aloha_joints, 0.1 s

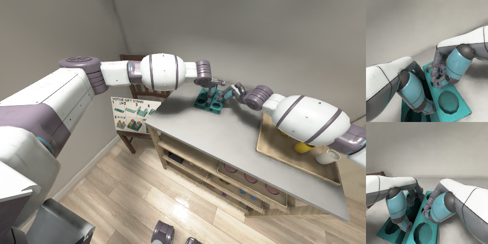R joints 97 38 -85 97 -134 35 -90, 816 41 876, 1 67 -75, 100 -2 -1, 0, tips 23 48 153, 25 67 154, 9 55 93. L joints 103 41 -88 99 47 -60 69, 817 82 867, -1 -14 -99, -100 3 0, 53, tips 21 -8 154, 21 -108 154, 9 -54 93. Torso joints 430. Base. Head 22 52. Camera 207 28 1376, 57 23 -79, 38 -93 0
[1.799, 0.710, -1.532, 1.732, 0.825, -1.051, 1.212, 0.45, 0.021, -0.008, 0.154, 0.021, -0.108, 0.154, 0.009, -0.054, 0.093, 1.686, 0.665, -1.490, 1.693, -2.340, 0.610, -1.567, 0.00, 0.023, 0.048, 0.153, 0.025, 0.067, 0.154, 0.009, 0.055, 0.093, 0.430, 0.000, 0.000, 0.000, 0.385, 0.909]

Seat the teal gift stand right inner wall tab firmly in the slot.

[1.799, 0.711, -1.531, 1.736, 0.821, -1.054, 1.217, 0.44, 0.022, -0.009, 0.154, 0.021, -0.108, 0.154, 0.009, -0.054, 0.093, 1.675, 0.667, -1.486, 1.691, -2.362, 0.604, -1.560, 0.00, 0.021, 0.051, 0.153, 0.025, 0.066, 0.156, 0.009, 0.055, 0.093, 0.429, 0.000, 0.000, 0.000, 0.383, 0.907]
